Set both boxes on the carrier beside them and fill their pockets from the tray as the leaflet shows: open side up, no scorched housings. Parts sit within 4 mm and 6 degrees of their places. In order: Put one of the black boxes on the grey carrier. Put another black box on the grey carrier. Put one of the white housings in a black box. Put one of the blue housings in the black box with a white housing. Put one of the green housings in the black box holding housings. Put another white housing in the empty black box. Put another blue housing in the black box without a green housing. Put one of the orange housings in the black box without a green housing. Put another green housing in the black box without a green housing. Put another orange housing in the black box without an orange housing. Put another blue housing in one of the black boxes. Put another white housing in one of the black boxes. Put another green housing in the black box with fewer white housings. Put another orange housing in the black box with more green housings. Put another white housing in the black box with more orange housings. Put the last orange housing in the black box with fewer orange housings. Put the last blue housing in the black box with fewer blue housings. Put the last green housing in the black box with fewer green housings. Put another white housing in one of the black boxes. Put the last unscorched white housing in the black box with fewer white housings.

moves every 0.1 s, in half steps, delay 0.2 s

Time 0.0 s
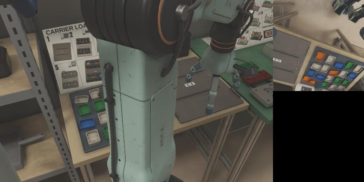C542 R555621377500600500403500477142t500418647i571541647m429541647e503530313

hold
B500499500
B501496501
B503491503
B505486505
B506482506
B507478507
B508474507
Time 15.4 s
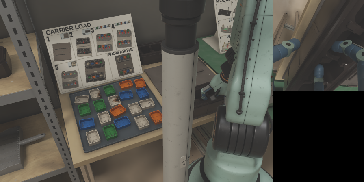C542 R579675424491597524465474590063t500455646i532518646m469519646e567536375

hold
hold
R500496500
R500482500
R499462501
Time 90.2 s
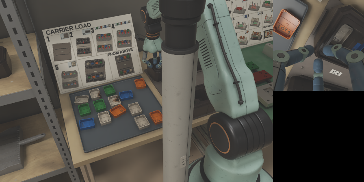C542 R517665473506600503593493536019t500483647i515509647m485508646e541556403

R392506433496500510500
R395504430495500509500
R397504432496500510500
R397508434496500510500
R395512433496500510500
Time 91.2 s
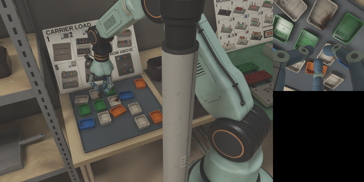C542 R462668438491600497593509535019t500483647i515509647m485508646e520557391

R422526448499500504500
R444538463
R473536482
R491528495
R500514500
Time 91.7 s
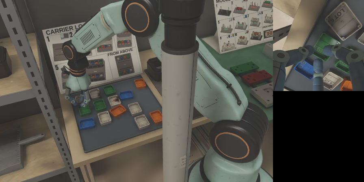C542 R439674422487599495593514535019t500483647i515509647m485508646e508563387

hold
hold
R499514501t500499500i501500500m499501500
R499530501500502500500
R499534501
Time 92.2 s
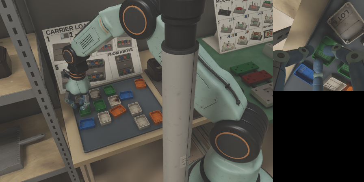C542 R438678422486599495593515535019t500483647i515509647m485508646e506565387

R499526501
R500512500
hold
hold
Ri502501501m499501501
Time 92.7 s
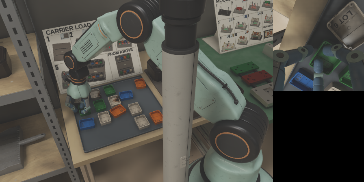C542 R437684422486599495593515534020t500482647i515509646m485509646e504569389

Rt500505500i497498501m503499501
hold
Rt500505500i496498500m503498500
Rt500505500i495497500
Rt500505500i499500499m500500499
Rt500504498i493496497m506497497
Rt500512493i483490489m517490490
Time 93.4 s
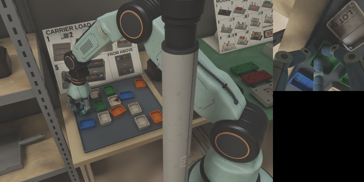C542 R437684422486599495593514534013t500487647i513507648m487508647e504569389

Rt500519487i473485480m527485481
Rt500521486i470484477m529484478
hold
R500500500t500519488
R499490501
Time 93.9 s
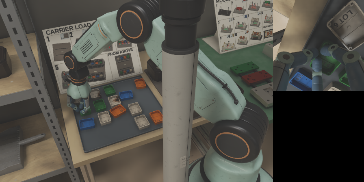C542 R437684422486599495593514534009t500491645i512505647m486505646e504569389

R497478500
R497470500
R499470501
R500480500
hold
